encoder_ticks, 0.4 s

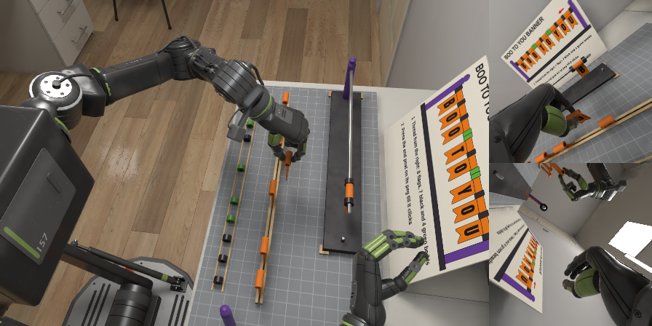R joints 71 9 -45 35 -31 54 5, 734 8 238, 83 55 11, -56 79 27, 6, tips 15 36 124, 21 58 125, 4 58 125, -13 58 122, -28 60 109. L joints 65 52 -47 113 54 -92 46, 514 246 131, 0 0 -100, -100 -1 0, 2, tips 15 -34 124, 17 -58 125, 6 -45 63, -10 -42 57, -22 -41 51. Torso joints 379. Base. Camera 561 -283 844, -16 57 -81, 98 17 -7
2858,2146,1541,2441,1691,2666,2104,6,15,36,124,21,58,125,4,58,125,-13,58,122,-28,60,109,2782,2638,1512,3330,2665,1004,2577,2,15,-34,124,17,-58,125,6,-45,63,-10,-42,57,-22,-41,51,379,0,0,2048

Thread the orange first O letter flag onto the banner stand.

2857,2147,1541,2446,1690,2663,2106,7,15,36,125,21,57,126,4,58,125,-13,58,122,-27,60,109,2841,2483,1461,3209,2595,980,2587,0,16,-45,121,18,-47,121,6,-45,62,-10,-43,56,-21,-42,50,379,0,0,2048
